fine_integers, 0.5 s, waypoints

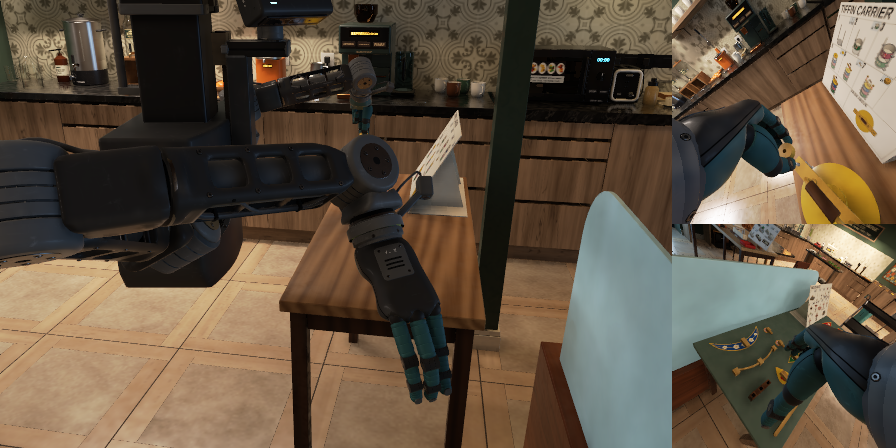R 362 -445 1053, 14 5 -99, 26 -96 -1, 96, tips 15 -12 123, 21 106 124, 4 106 125, -13 107 122. L 365 745 1038, 0 0 -100, -1 -100 0, 19, tips 15 -28 124, 24 -62 126, 6 -63 126, -10 -43 55. Base. Camera 261 -990 1438, 1 93 -38, 100 -1 0
36186,-44496,105335,-30726,-4099,-2201,9600,1496,-1195,12309,2111,10564,12424,396,10618,12530,-1254,10668,12163,36489,74464,103768,-31373,202,12,1948,1512,-2785,12448,2380,-6215,12552,574,-6252,12566,-984,-4287,5539,0,0,0

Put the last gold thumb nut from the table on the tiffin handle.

36224,-44526,105356,-30747,-4101,-2190,9600,1493,-1193,12310,2113,10562,12425,394,10616,12531,-1256,10666,12164,34974,75177,100275,-31347,1296,9,442,1618,-4391,11963,2302,-5473,12263,562,-5456,12268,-982,-4291,5532,-6,13,0
